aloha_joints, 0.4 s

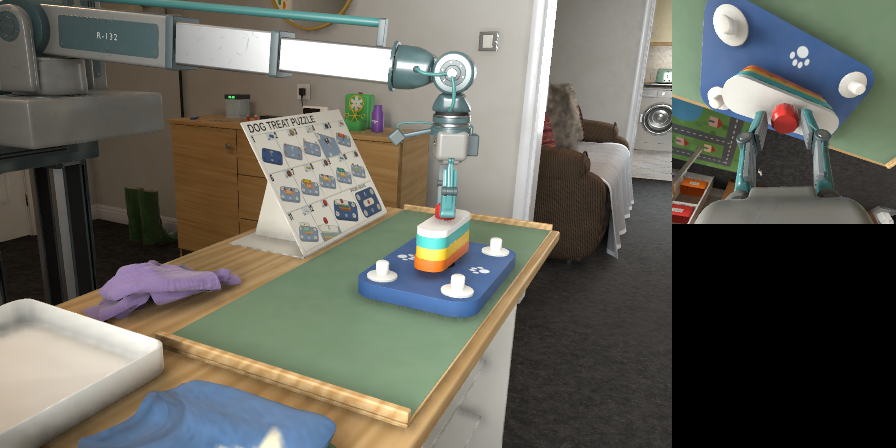R joints -10 85 180 180 0 -85 168, 854 143 144, 0 0 -100, -38 92 0, 43. Torso joints 712. Camera 1121 -847 389, -42 87 -27, 90 44 1
[-0.176, 1.486, 0.180, 0.180, 0.000, -1.484, 2.924, 0.45, 0.712]

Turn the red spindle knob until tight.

[-0.176, 1.486, 0.180, 0.180, 0.001, -1.484, 2.678, 0.45, 0.712]
